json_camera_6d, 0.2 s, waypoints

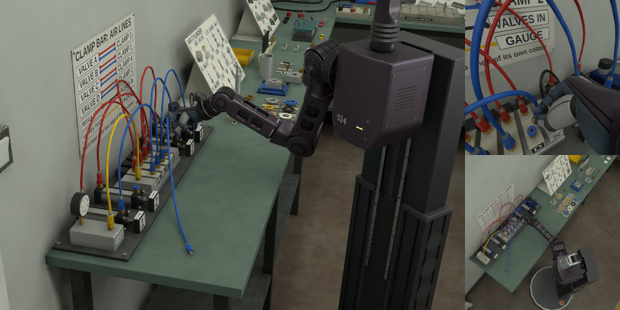R -191 -66 1922, -61 79 -6, -53 -35 77, 1, tips 12 30 105, 13 51 106, 6 38 53, -9 36 47, -17 32 45. Base. Camera 924, 3 -89 -45
{"arm": {"position": [-0.191, -0.066, 1.922], "rotation": [-0.590, -0.496, -0.637, -0.534, -0.351, 0.769], "gripper": 0.001, "thumb": [0.012, 0.030, 0.105], "index": [0.013, 0.051, 0.106], "middle": [0.006, 0.038, 0.053], "ring": [-0.009, 0.036, 0.047], "little": [-0.017, 0.032, 0.045]}, "base": [0.000, 0.000, 0.000]}

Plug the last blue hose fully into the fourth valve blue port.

{"arm": {"position": [-0.191, -0.066, 1.923], "rotation": [-0.590, -0.495, -0.638, -0.535, -0.352, 0.768], "gripper": 0.000, "thumb": [0.015, 0.051, 0.097], "index": [0.017, 0.031, 0.097], "middle": [0.006, 0.038, 0.053], "ring": [-0.009, 0.036, 0.047], "little": [-0.016, 0.032, 0.046]}, "base": [0.000, 0.000, 0.000]}
